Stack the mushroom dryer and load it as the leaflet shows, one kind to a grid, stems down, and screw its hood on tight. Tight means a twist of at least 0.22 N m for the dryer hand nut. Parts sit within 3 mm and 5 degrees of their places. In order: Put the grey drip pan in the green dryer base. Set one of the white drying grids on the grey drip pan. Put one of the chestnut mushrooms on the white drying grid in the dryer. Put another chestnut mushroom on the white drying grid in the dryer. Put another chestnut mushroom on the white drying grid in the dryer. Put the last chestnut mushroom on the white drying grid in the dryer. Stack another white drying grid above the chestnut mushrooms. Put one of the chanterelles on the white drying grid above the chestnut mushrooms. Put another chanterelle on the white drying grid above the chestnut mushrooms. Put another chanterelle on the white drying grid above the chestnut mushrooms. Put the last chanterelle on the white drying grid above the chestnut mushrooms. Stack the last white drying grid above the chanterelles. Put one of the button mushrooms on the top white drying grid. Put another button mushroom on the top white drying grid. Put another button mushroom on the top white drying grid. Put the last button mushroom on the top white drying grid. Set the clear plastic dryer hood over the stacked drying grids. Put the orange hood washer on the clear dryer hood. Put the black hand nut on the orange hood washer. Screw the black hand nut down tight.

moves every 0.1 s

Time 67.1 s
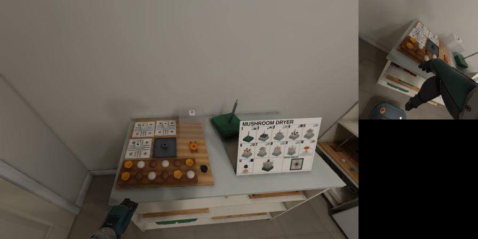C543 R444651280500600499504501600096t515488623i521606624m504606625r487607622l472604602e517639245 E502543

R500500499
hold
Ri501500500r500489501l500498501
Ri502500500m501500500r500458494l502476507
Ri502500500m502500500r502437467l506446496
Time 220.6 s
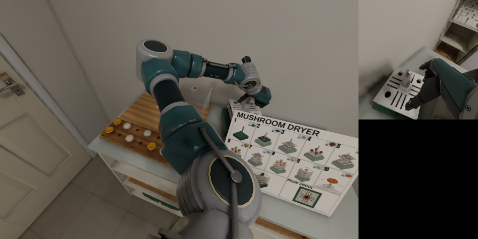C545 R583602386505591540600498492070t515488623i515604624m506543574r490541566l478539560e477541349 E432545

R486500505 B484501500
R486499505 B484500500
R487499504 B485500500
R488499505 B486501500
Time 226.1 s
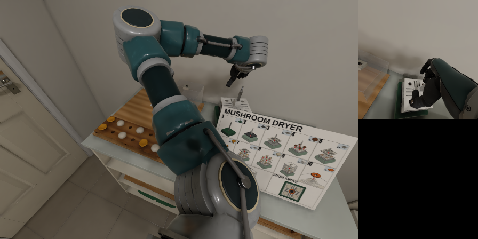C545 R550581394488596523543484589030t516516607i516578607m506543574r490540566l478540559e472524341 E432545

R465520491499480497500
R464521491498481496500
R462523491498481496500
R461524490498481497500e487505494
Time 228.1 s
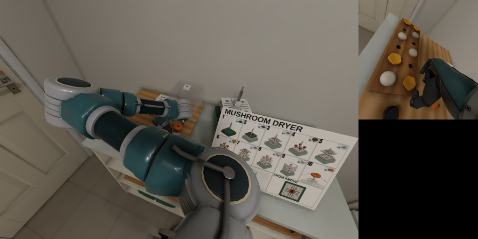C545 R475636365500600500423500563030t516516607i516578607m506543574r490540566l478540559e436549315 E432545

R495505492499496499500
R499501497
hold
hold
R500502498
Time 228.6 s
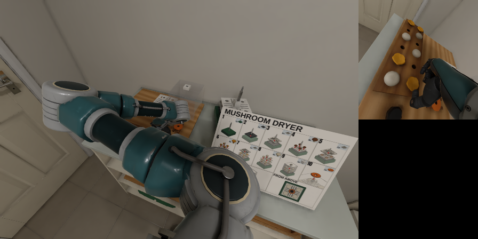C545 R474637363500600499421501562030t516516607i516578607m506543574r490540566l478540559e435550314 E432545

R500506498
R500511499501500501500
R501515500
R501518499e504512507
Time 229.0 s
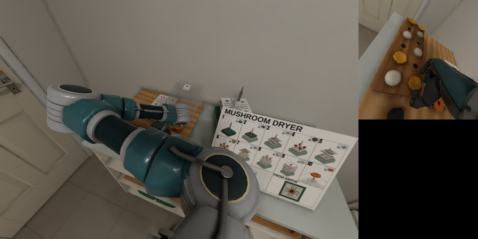C545 R473641364500600500421500562030t516516607i516578607m506543574r490540566l478540559e436553315 E432545

R501518499t500502499i500498500
R500513499t501504499i501495500
R500508499t501505499
R500504499t501505500i501495500
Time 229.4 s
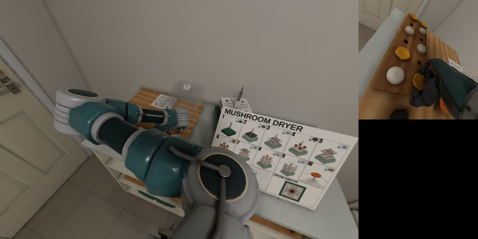C545 R473647364500600500421500562025t517519606i517574607m506543574r490540566l478540559e436557316 E432545

Ri500495500
Rt500499500i500499500
R501500498t499502499i500497499m500500498r500500498l501500499
R501497498t500505499i501495499m500500497r500500497l501500497
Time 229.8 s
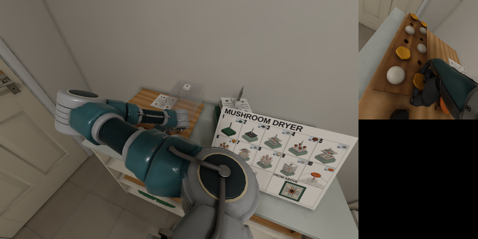C545 R473647364499600500421499562023t517520606i517572607m506543573r490540566l479539559e436557316 E432545

R501491498m500500497r500500497
R500481499t501506499i501494499m500500497r500500497l501500497
R501473499t501507499i501493499m500500497r500500497e499482497
R501472499i501493498m500500497r500500497l500500498e499480497
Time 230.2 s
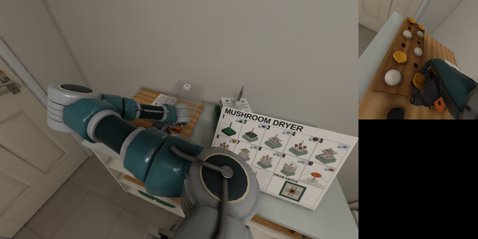C545 R474639364500600500421499562021t517521606i517571608m506543569r490540561l479540555e436552315 E432545

R500477499m500500497r500500497l500500498e501485498
R500487499m500500497l500500498e500490499
Rm500500497r500501497l500501498e500498500
hold
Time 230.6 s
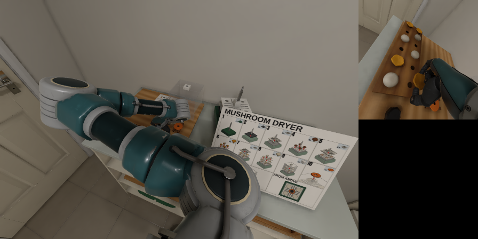C545 R473635364500600500421500562021t517521607i517571608m506543565r490541558l479540553e435548314 E432545

Rm500501498l500501498
R501498499t500506498i500494498r499501499
R505495501t500505499i500495499l500501499
R511490505m500501499r500501499
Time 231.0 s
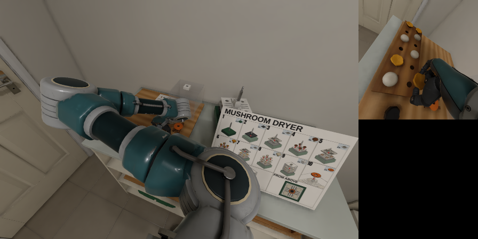C545 R474634364500600500421500562022t517521606i517572608m506544563r490542557l478541551e436548314 E432545

R522482510t500504499i501496499r500502499
R532474515500501500500m500501500r500501500
R540470517500503500500t500503499m500500501l500500501e522489529
R543469516500505500500m500499502r500500501e526488530
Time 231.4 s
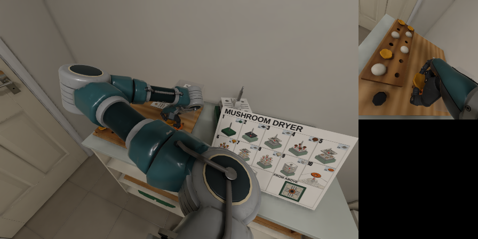C545 R488624371500600500423500564022t517521606i517572608m506545563r490543556l478542551e442545322 E432545

R545470515500507500500r500500501
R546472514500508500500l501499501
R547474514500509500500m500500501r500499501
R549476512500510500500
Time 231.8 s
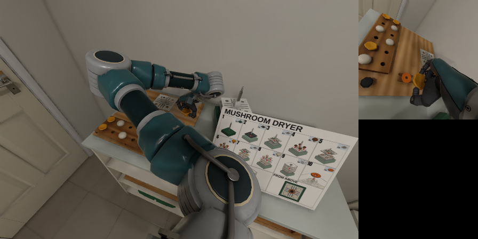C545 R504614376500600500430500571022t517521606i517572608m506544565r490542558l478541552e453542334 E432545

R551480510500512500500l500500501
R553483507500514500500
R554489503500515500500e537498523
R555494500500515500500e539499522
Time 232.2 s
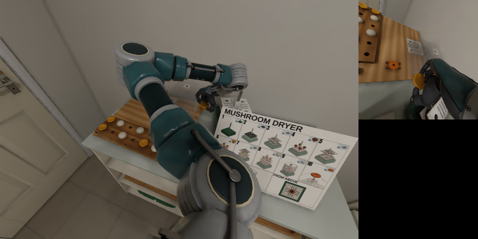C545 R528607380499600500446500584022t517521606i517572608m506544565r490542558l478541553e466540343 E432545

R555499495501515499500
R555502491501516499500
R555504488500515500500
R555505487500514500500
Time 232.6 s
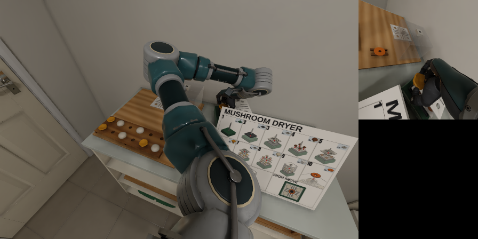C545 R550608377499600500465500594022t517521606i517572608m506544565r490542558l478541553e482542351 E432545

R555505489500515500500
R555504492500515499500
R555503499500516499500
R552502507500517499500
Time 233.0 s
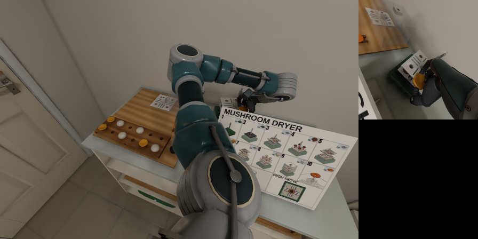C545 R569609375500600500483500599022t517521606i517572608m506544565r490542558l478541553e499545355 E432545

R542502521500517499500
R530503532500515499500
R514503531500511499500
R504502523501507499500
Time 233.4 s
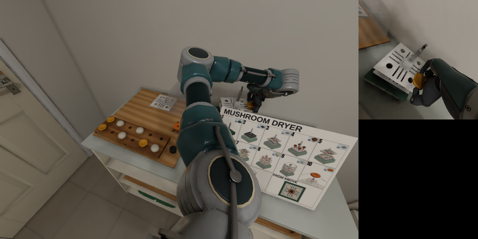C545 R583611385499600499504501600022t517521606i517572608m506544565r490542558l478541553e506547356 E432545

R498500512
hold
hold
hold
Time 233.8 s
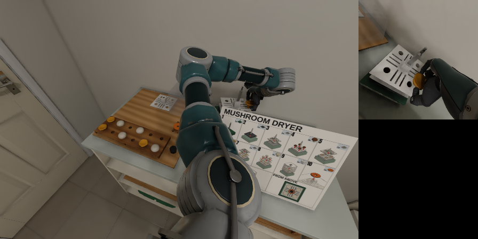C545 R583611388500600500507500600022t517521606i517572608m506544565r490542558l478541553e505547356 E432545

R498504498
R497508498
R496513498
R496516498
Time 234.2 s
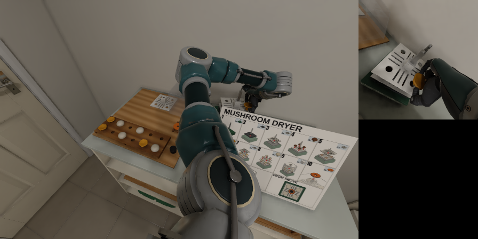C545 R582615388500600500506500600022t517521606i517572608m506544565r490542558l478541553e505547356 E432545

R498516498
R499513498
R500509499
R499506499
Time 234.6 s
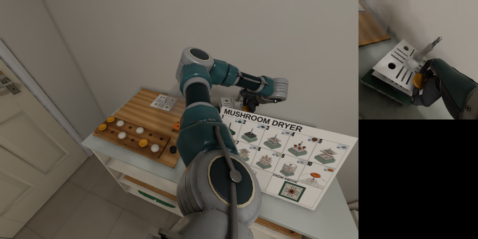C545 R581620388500600500507500600022t517521606i517572608m506544565r490542558l478541553e506548356 E432545

R500503499
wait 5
R499499499
hold
R499499499
hold
hold
Rt500502500i500497499
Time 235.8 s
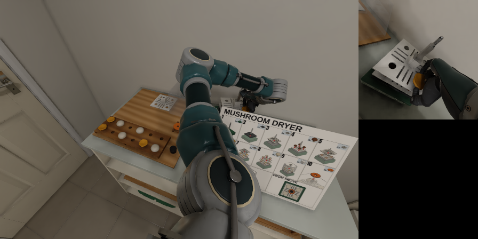C545 R581621388500600500507500600022t517521606i517572608m506544565r490542558l478541553e506548356 E432545

Rt500501500i500499500
Rt500499500i500501500
Rt500499500i500501500
Rt500498500i500502500
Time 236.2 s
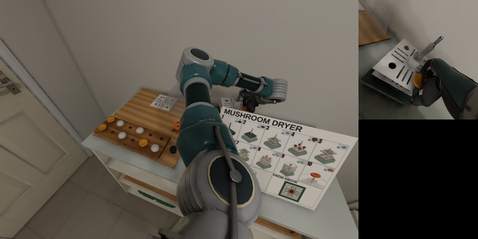C545 R581621388500600500507500600024t517520607i517574608m506544565r490542558l478541553e506548356 E432545

Rt498497500i500502500
Rt499495501i500505500m500500501r500500501l500500501
Ri499504499m500499505r500500502l501498503
Rt500498500m500500506
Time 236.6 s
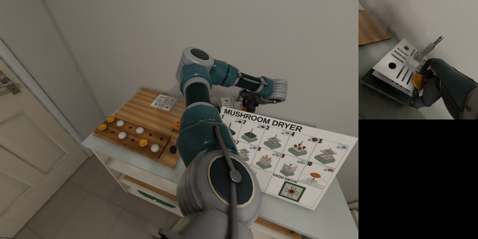C545 R581621388500600500507500600031t516515608i516578608m506544567r490542559l478540554e506548356 E432545

Rm500500506r500500502l501499503
Rm500500504r500500502l500500502
R499495499l500500502
R499489498r500500502l500500502
